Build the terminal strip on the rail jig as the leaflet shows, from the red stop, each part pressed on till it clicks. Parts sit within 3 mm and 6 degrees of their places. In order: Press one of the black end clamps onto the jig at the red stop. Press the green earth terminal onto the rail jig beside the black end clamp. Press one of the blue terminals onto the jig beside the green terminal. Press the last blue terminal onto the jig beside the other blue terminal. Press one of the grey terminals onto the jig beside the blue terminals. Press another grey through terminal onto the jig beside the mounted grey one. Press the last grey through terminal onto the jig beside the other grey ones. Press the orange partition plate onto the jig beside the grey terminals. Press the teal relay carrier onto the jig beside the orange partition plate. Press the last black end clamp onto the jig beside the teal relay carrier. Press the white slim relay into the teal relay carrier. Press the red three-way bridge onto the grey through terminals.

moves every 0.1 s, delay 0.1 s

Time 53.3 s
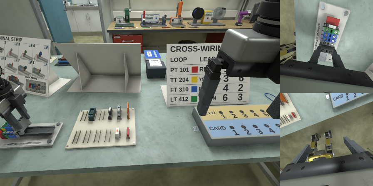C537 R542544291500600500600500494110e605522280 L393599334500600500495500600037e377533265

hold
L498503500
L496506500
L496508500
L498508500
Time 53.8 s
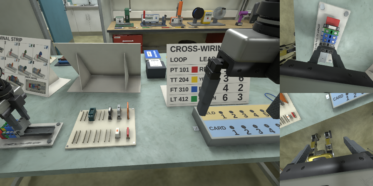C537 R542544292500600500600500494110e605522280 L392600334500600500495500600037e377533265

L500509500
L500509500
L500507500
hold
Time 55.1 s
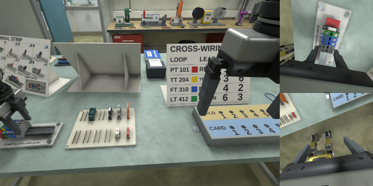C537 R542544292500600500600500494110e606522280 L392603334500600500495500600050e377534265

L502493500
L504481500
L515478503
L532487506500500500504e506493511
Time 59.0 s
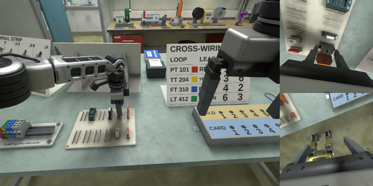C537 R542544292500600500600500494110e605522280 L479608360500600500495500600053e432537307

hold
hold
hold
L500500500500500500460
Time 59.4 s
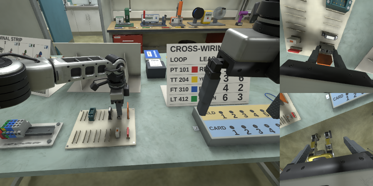C537 R542544291500600500600500494110e605522280 L479608360500600500495500600043e432537307

L500500500500500500460
L500500500500500500490
L500500500500500500490
L500500500500500500490
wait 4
L500485500
L499470500
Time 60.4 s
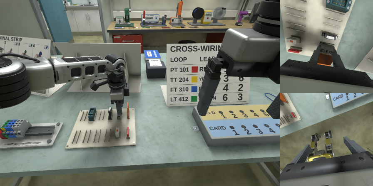C537 R542544291500600500600500494110e605522280 L479608360500600500495500600037e432537307

L493463498
L484467493
L469481488
L456496483
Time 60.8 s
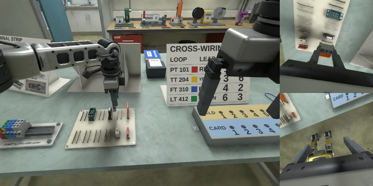C537 R542544291500600500600500494110e605522280 L474593358500600501495499600037e426530306

L449504481
L448505481
L449505481
L449505480
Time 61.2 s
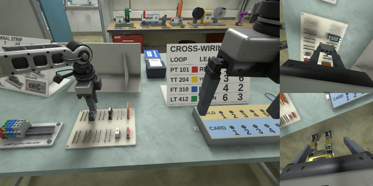C537 R542544291500600500600500494110e606522280 L452594350500600501495499600037e406529298

L448505480e465498471
L448505481
L449504483
L448504484
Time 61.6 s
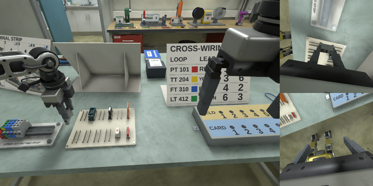C537 R542544291500600500600500494110e605522280 L429596342500600501495499600037e390529285

L448504485
L450504487
L455503490
L462503493
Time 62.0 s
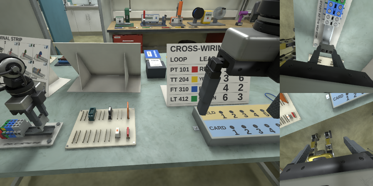C537 R542544292500600500600500494110e605522280 L407598336500600501495499600037e380531271

L471503496
L480502498
L489501500
hold
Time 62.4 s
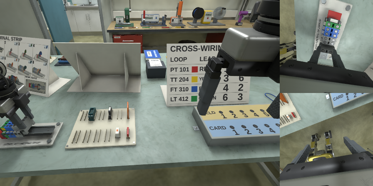C537 R542544292500600500600500494110e605522280 L396599334500600500495500600037e377533265

hold
hold
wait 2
L501500500
hold
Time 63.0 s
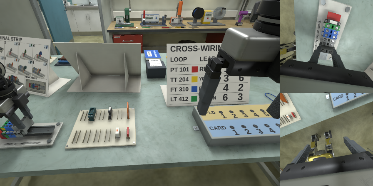C537 R542544291500600500600500494110e605522280 L396599334500600500495500600037e377533265

hold
hold
L498502500
L496505500
L496508500
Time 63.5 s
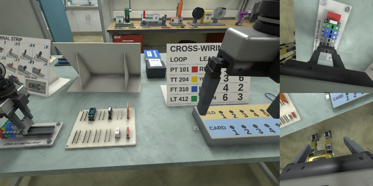C537 R542544292500600500600500494110e605522280 L395600334500600500495500600037e377533265

L498509500
L500509499
L500509500
L500507500
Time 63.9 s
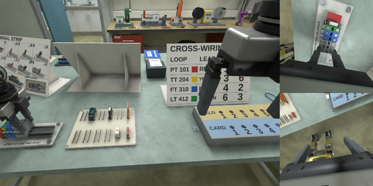C537 R542544292500600500600500494110e605522281 L395603334500600501495499600037e377534266

L500506500500500500500
L500502500
L500499500
L500498500
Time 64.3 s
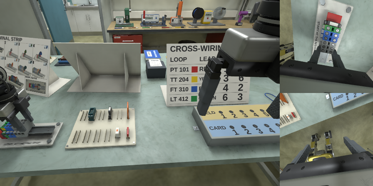C537 R542544292500600500600500494110e605522280 L395603334500600501495499600037e377534265

hold
hold
L500498500500500500514
L500498500500500500513
hold
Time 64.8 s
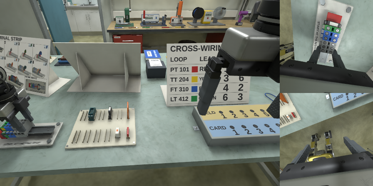C537 R542544291500600500600500494110e605522280 L395602334500600501495499600050e377534265

hold
L502493500
L505480501
L518477503500500500510e503491505
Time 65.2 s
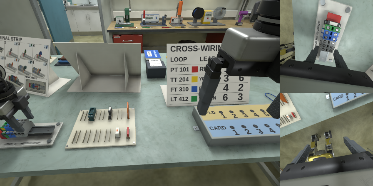C537 R542544291500600500600500494110e605522280 L395601334500600501495499600050e377533265

L536487506e508492516
L549497509499500500519e513494524
L553503510
L553503512500500500524
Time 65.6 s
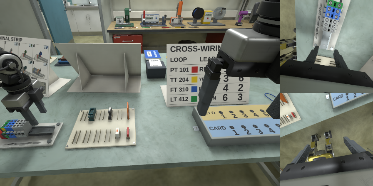C537 R542544291500600500600500494110e605522280 L411595337500600500495500600062e380531271

L553502513
L553501514
L553500515
L552499516e533497531
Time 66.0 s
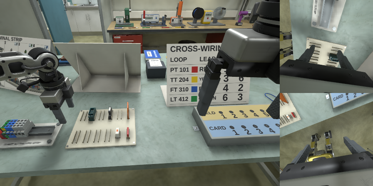C537 R542544291500600500600500494110e605522280 L432596342500600500495500600074e390530284

L552499517e537497530
L552499518e540499528
L551499518e542499525
L551498517e545500523
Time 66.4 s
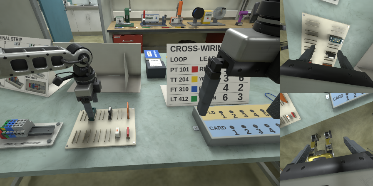C537 R542544291500600500600500494110e605522280 L457595350500600500495500600074e406529297

L551498517
L550499516
L545500515
L535503512
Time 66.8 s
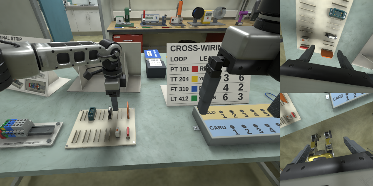C537 R542543291500600500600500494110e605521280 L479594357500600500495500600074e426529306

L522508508
L510509504
L503504502
hold
